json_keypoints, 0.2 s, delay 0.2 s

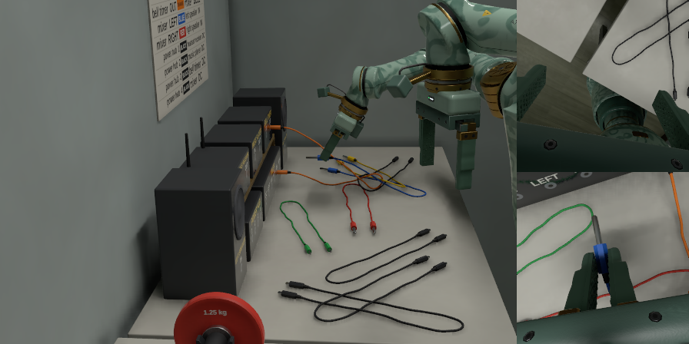R 434 -507 124, 45 -20 -87, -39 -92 0, 12. L 470 214 302, 0 0 -100, 0 -100 0, 110. Base. Camera 934 1148 622, -19 -94 -30, -98 21 -4
{"right": {"points": [379.3, -484.0, 228.2, 440.2, -492.5, 123.9, 427.5, -522.4, 123.9]}, "left": {"points": [470.6, 213.9, 421.8, 470.4, 148.7, 302.0, 470.5, 278.7, 301.7]}, "base": [0.0, 0.0, 0.000]}

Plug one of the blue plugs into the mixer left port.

{"right": {"points": [449.4, -456.3, 172.5, 509.5, -466.7, 68.7, 502.7, -485.5, 68.5]}, "left": {"points": [470.8, 213.8, 422.0, 470.6, 148.5, 302.2, 470.7, 278.5, 301.8]}}
